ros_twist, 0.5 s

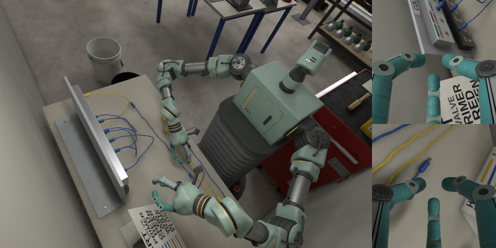R 401 -40 89, 0 77 -64, 86 32 39, 26, tips 0 -21 147, 18 10 147, -18 10 147. L 629 54 331, 34 -76 -55, -88 -6 -47, 26, tips 0 21 146, 19 -10 146, -18 -11 147. Base. Camera 786 192 1018, -44 -35 -83, -81 55 20

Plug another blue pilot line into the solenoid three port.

right_twist: {linear: {x: -0.003, y: 0.006, z: -0.028}, angular: {x: 0.01, y: 0.00, z: 0.02}}
right_gripper: {position: 0.026}
right_thumb: {thumb_x: 0.000, thumb_y: 0.000, thumb_z: 0.000}
right_index: {index_x: 0.000, index_y: 0.000, index_z: 0.000}
right_middle: {middle_x: 0.000, middle_y: 0.000, middle_z: 0.000}
left_twist: {linear: {x: 0.000, y: 0.000, z: 0.000}, angular: {x: 0.00, y: 0.00, z: 0.00}}
left_gripper: {position: 0.027}
left_thumb: {thumb_x: 0.000, thumb_y: 0.000, thumb_z: 0.000}
left_index: {index_x: 0.000, index_y: 0.000, index_z: 0.000}
left_middle: {middle_x: 0.000, middle_y: 0.000, middle_z: 0.000}
cmd_vel: {linear: {x: 0.000, y: 0.000}, angular: {z: 0.000}}
